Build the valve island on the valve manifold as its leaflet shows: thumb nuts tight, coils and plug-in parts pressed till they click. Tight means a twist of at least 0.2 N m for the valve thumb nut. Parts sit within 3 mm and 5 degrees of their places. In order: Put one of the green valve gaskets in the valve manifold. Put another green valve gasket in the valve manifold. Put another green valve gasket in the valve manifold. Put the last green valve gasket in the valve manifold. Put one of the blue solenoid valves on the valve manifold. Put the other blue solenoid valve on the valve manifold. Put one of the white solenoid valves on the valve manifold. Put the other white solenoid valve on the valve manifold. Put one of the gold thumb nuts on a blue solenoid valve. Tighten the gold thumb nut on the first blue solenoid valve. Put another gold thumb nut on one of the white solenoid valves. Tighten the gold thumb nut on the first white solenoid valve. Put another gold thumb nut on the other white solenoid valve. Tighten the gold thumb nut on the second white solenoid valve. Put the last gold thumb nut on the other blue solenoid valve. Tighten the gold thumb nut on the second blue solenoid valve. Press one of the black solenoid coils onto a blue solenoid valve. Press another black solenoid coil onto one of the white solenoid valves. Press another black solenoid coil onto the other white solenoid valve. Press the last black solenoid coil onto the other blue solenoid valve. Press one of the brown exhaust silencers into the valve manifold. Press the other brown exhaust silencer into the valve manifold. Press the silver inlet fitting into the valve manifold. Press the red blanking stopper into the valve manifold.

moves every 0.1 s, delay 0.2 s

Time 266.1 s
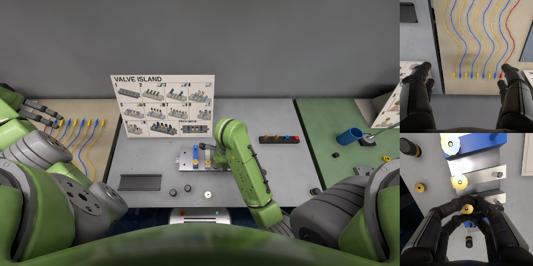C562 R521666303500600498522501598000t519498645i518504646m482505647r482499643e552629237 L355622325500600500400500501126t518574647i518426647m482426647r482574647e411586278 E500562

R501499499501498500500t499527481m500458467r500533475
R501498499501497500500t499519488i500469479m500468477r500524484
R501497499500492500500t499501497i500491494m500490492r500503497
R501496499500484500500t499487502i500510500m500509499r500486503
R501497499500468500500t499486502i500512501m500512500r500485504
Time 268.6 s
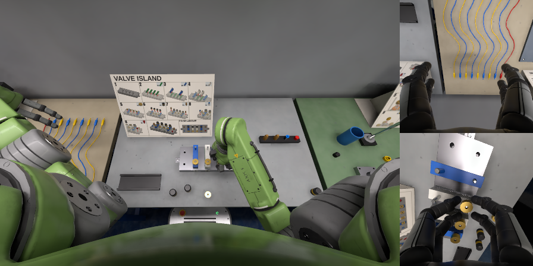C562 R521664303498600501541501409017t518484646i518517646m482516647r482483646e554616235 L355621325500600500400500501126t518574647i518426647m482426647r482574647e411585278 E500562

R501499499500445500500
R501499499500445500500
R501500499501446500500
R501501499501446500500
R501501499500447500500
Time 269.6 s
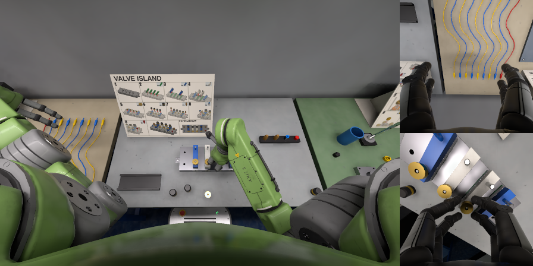C562 R520665303500600499570501572017t518484646i518517646m482516647r482483646e554611234 L355621325500600500400500501126t518574647i518426647m482426647r482574647e411585278 E500562

hold
Rt500505500i500496500m500494499r500505500
hold
Rt500505500m500495500r500505500
Rt500505500i500496500m500496500r500505500
Rt500505500i500496500m500496500r500505500
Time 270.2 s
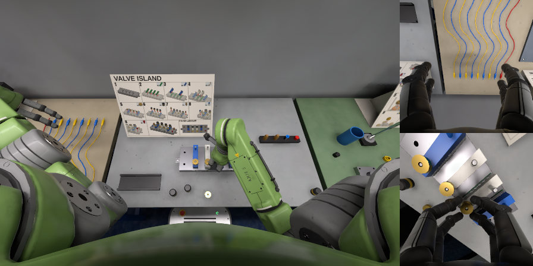C562 R520665303500600499565501576011t518487646i518514646m482512646r482487647e554611234 L355621325500600500400500501126t518574647i518426647m482426647r482574647e411585278 E500562

Rt500505500i500496500m500495500r500505500
Rt500504500i500496500m500495500r500505500
Ri500496500
R501500499500501500500i500496501e500504501
R501500499500504500500i500499500r500503499
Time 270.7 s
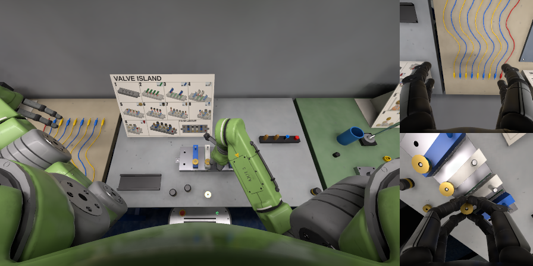C562 R520665303500600499565501576000t519494647i518509646m482507647r482493647e554611234 L355621325500600500400500501126t518574647i518426647m482426647r482574647e411585278 E500562

R501500499500512500500t500513493i500482491m500481490r500520490
R501501499500523500500t500524486i500468479m500466478r500534478
R501501499500534501500
R501500499500545501500
R502500499500551500500t500523486i500468479m500466477r500533477
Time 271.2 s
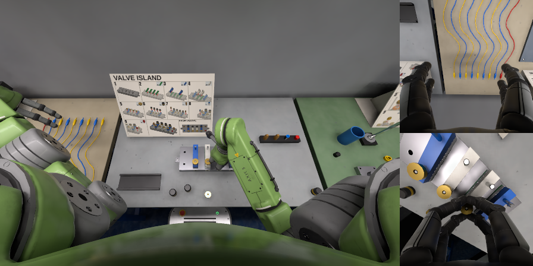C562 R520665303500600499578501562000t519496646i518506646m482506647r482495647e554613234 L355621325500600500400500501126t518574647i518426647m482426647r482574647e411585279 E500562

R501500498500553500500t500525483i500465475m500463473r500537473
R501500498500553500500t499528481i500462471m500460469r500540469
R501500499500553500500t499529480i500460469m500458467r500541467
R501500498500553500500
R501499498500553500500
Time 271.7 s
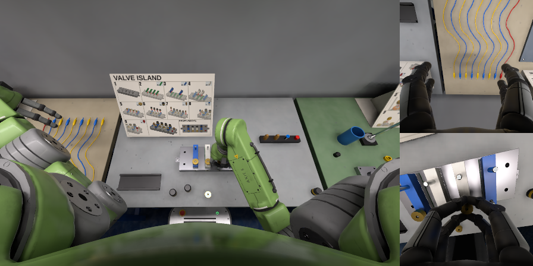C562 R521665303498600500597502474000t519497646i518506646m482505646r482496646e554618234 L355621325500600500400500501126t518574647i518426647m482426647r482574647e411585278 E500562

R501500498499553500500
R501500499499553500500m500460468
R501499499500553500500
R501499498500553500500e500503501
R501500498500553500500
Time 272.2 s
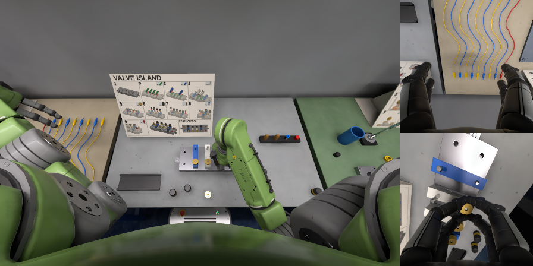C562 R521665303499600501529501404000t519497646i518506646m482504646r482497646e553624236 L355621325500600500400500501126t518574647i518426647m482426647r482574647e411585278 E500562

R501500498500553500500e500499500
R501499498500553500500e500498500
R501500498500553501500r500538469e500499500
R501500498500553501500m500459467e500500500
R501499498500553500500e500499501
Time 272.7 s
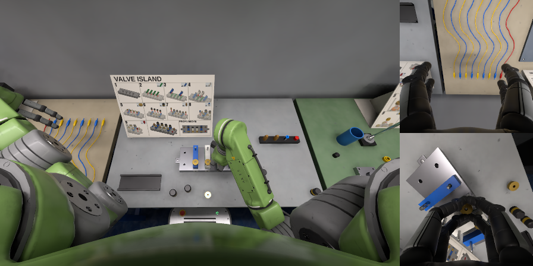C562 R521666302500600502435501424000t519497646i518506646m482504647r482498645e553627236 L355622325500600500400500501126t518574647i518426647m482426647r482574647e411586278 E500562

R501499498499553500500r500537470e499500501
R500499498500553501500e499501501
R500499498500553501500m500458466e500500500
R501499499500554500500e500499500
R501499499500554500500e500499501
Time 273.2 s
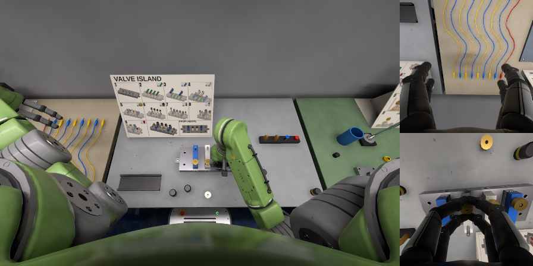C562 R521666302501600501401501515000t519497646i518506646m482505647r482499645e553627236 L355622325500600500400500501126t518574647i518426647m482426647r482574647e411585278 E500562

R500499499500553500500e500499500
R501499499500553501500e500499500
R501499499500553501500e500501500
R501499499500549500500m500457465
R501499499500543500500
